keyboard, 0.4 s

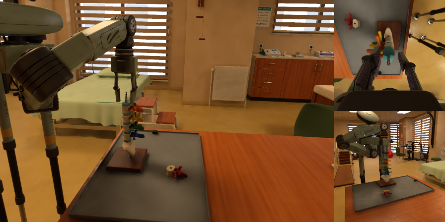R -145 227 833, 0 100 0, -100 0 7, 42. Base. Camera 501, 1 32 95, 100 -2 0

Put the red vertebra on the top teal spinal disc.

> r21
